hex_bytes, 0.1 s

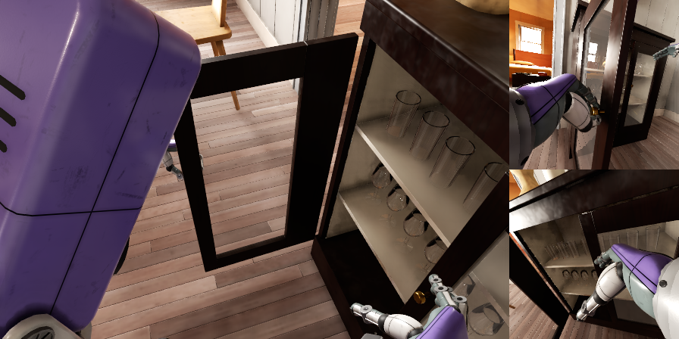R 196 487 205, -13 64 75, 96 -11 26, 96, tips 15 -12 123, 21 106 124, 4 106 125, -13 107 122. L -170 711 629, 54 58 -61, -84 46 -29, 13, tips 14 -33 123, 22 -61 125, 3 -62 126, -12 -58 122. Camera 1314, 0 74 67, 100 1 0

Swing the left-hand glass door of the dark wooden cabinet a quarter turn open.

800800800800800800000800800800800800800800800800800800800800800800800800800FFF7BB8F886581077783A7F278C83A800800800
